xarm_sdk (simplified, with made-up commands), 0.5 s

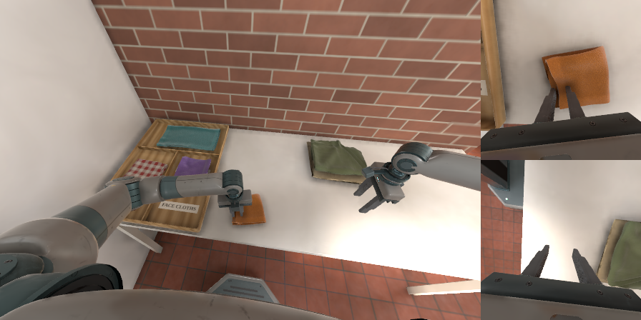R 497 -409 961, 0 0 -100, 100 0 0, 60. L 443 67 823, 1 -5 -100, 20 -98 5, 25. Base. Head 8 50. Camera 130 8 1578, 64 9 -77, 14 -99 0
right.set_servo_cartesian([496.8, -409.0, 960.7, 179.9, 0.0, 89.8])
right.set_gripper_position(399)
left.set_servo_cartesian([442.7, 67.2, 822.7, 177.2, 0.0, 11.5])
left.set_gripper_position(168)
base.move(0.0, 0.0, 0.0)
head.move(7.9, 50.0)

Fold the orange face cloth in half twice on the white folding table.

right.set_servo_cartesian([497.0, -408.8, 960.8, 180.0, 0.0, 89.8])
left.set_servo_cartesian([444.3, 63.3, 819.4, 176.5, 0.1, 11.4])
left.set_gripper_position(101)
base.move(0.1, 0.0, 0.0)
